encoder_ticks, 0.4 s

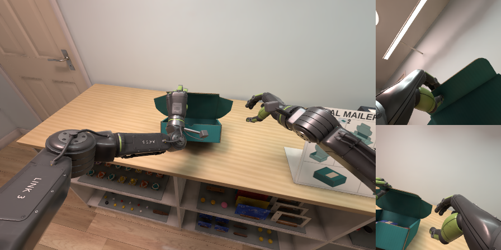R joints 44 56 -39 116 32 -53 70, 576 -222 1095, 47 39 -79, 88 -20 43, 38, tips 15 21 124, 23 73 125, 7 74 125, -10 40 66, -21 39 60. L joints 77 11 -110 68 -44 -75 129, 707 16 1096, 98 -6 -17, -17 1 -99, 0, tips 15 -39 122, 24 -52 124, 6 -52 125, -10 -43 56, -22 -42 51. Torso joints 472. Base. Head 0 41. Camera 107 -2 1448, 75 0 -66, 0 -100 0
2552,2685,1610,3369,2413,1443,2842,38,15,21,124,23,73,125,7,74,125,-10,40,66,-21,39,60,2925,2178,801,2818,1542,1193,3516,0,15,-39,122,24,-52,124,6,-52,125,-10,-43,56,-22,-42,51,472,0,0,2048,2048,2517

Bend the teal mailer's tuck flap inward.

2552,2684,1610,3368,2412,1443,2841,38,15,20,124,23,73,125,7,73,125,-10,40,66,-21,39,59,2943,2195,821,2858,1601,1231,3472,0,16,-61,112,20,-39,119,5,-35,115,-11,-42,57,-21,-42,51,472,0,0,2048,2049,2517
